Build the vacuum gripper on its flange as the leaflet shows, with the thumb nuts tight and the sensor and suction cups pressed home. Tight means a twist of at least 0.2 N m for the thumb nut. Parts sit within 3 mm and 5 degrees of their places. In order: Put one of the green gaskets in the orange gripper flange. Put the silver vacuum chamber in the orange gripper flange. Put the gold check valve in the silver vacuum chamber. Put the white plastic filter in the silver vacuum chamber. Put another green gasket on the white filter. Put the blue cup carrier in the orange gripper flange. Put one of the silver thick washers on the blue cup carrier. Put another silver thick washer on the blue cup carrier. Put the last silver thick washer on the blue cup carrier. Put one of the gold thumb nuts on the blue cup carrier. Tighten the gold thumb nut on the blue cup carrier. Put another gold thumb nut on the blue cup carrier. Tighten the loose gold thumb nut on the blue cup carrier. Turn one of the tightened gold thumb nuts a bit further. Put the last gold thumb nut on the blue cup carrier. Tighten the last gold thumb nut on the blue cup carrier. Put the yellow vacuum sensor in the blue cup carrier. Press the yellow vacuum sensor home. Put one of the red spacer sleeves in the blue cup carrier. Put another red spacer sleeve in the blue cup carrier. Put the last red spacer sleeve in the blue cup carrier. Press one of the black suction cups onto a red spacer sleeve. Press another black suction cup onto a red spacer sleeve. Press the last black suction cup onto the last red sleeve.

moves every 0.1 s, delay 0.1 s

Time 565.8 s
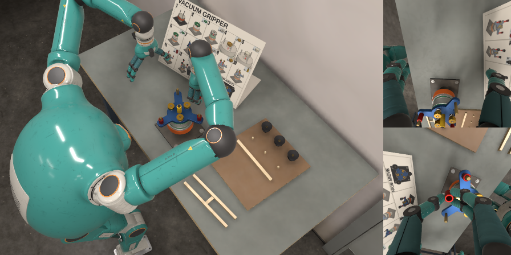C560 R502774449500600500449500414009t500488645i512514646m488514646e515722375 L456781486499600500582501557126t500584640i512417641m488417641e393726526

R479498517501503500500
R478498517500504500500
R478498516500504501500
R480500515
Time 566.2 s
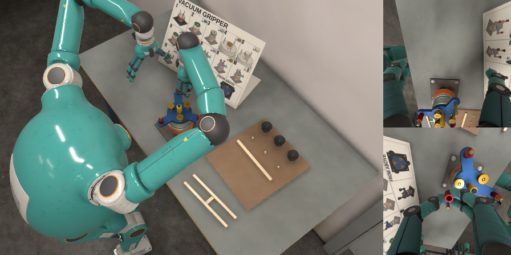C560 R493773456500600500445500417009t500488645i512514646m488514646e511721384 L456781486499600500582501557126t500584640i512417641m488417641e393726526

R483502514e489496514
R487503510
R491503506
R495502503
